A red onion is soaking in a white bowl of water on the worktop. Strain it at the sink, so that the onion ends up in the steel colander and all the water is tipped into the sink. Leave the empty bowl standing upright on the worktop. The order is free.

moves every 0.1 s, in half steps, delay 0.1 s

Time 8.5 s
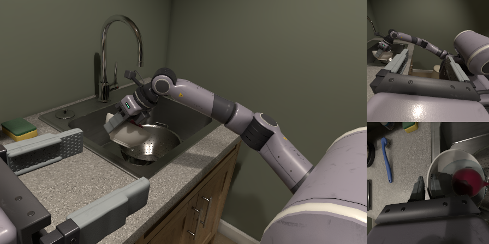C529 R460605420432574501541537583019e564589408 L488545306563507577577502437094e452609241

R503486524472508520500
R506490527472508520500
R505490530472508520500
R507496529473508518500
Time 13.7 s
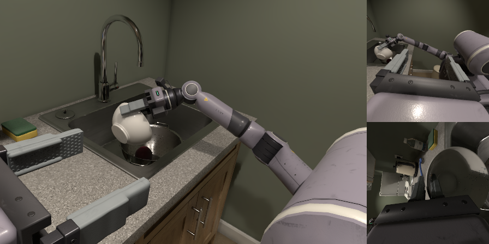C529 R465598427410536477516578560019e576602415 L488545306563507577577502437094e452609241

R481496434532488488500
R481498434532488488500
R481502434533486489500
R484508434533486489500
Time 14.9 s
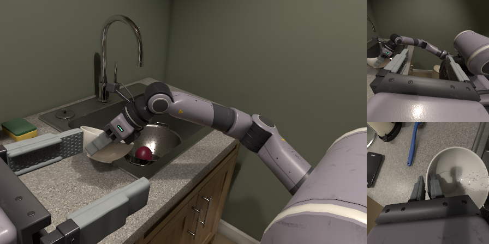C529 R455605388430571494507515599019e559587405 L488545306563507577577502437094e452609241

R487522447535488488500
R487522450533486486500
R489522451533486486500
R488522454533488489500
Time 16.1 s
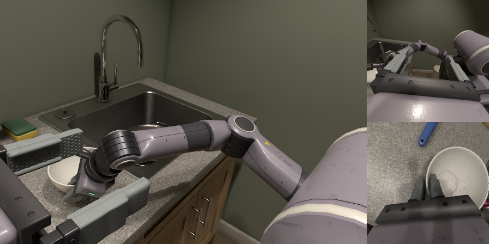C529 R450622367443580519488468594019e544583391 L488545306563507577577502437094e452609241

R500500500
hold
hold
R500502500499500499531
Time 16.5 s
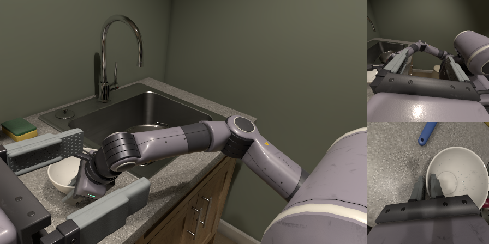C529 R450622367442579520488468594019e544583391 L488545306563507577577502437094e452609241

hold
hold
hold
hold
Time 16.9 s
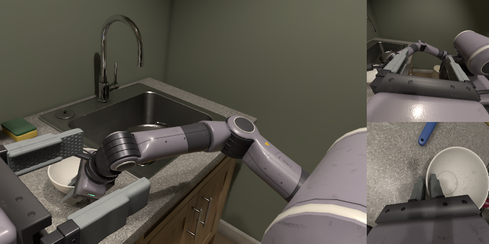C529 R450622367443580519488469594024e544584391 L488545306563507577577502437094e452609241

hold
hold
hold
R503496500
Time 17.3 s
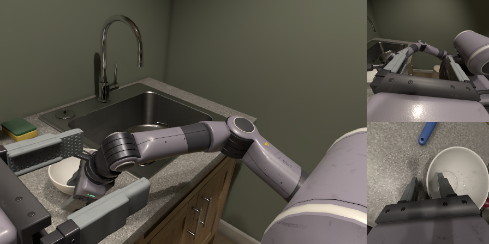C529 R450623367443580519488469594050e543584391 L488545306563507577577502437094e452609241

R507490499
R516476497
R526460493
R533448489
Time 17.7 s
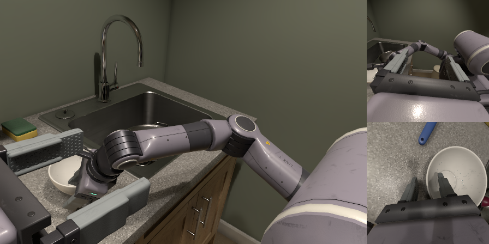C529 R452619367443580519488469594050e546581392 L488545306563507577577502437094e452609241

R533444489
R530438489e521462500
R530428489
R532420488
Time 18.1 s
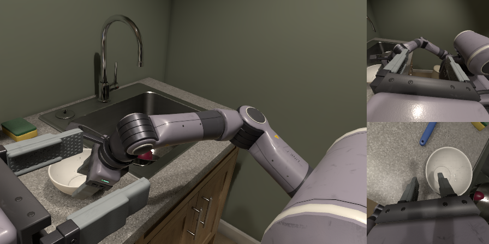C529 R459607365443580519488469594050e550573392 L488545306563507577577502437094e452610241

R532418490
R526430493
R517456495
R509480498
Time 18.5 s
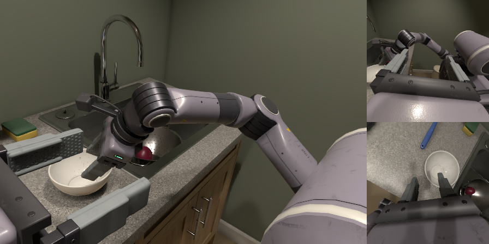C529 R465591363443580519488469594050e553567391 L488545306563507577577502437094e452609241

R503492500
hold
R500500500
hold
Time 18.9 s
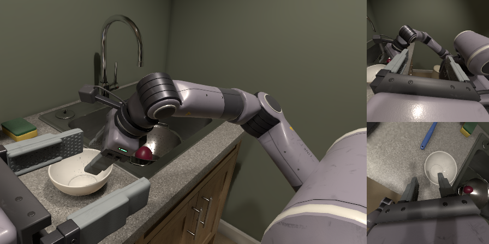C529 R466589363443580519488469594050e553567391 L488545306563507577577502437094e452609241

hold
hold
hold
hold
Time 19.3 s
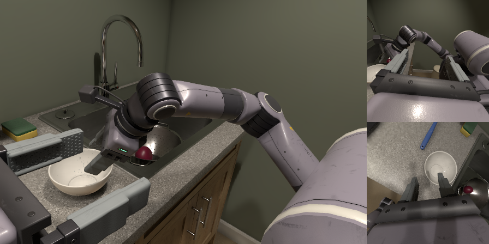C529 R466589363443580519488469594050e553567391 L488545306563507577577502437094e452609241

hold
hold
hold
hold
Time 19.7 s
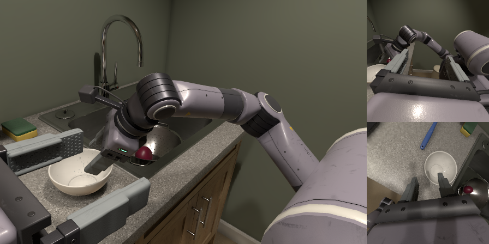C529 R466589363443580519488469594050e553567391 L488545306563507577577502437094e452609241

hold
hold
hold
hold
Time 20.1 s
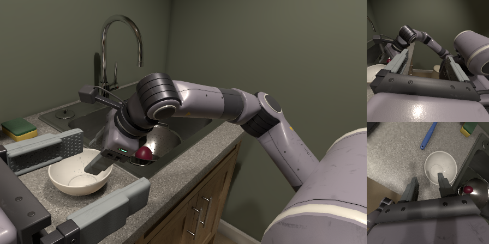C529 R466589363443580519488469594050e553567391 L488545306563507577577502437094e452609241

done
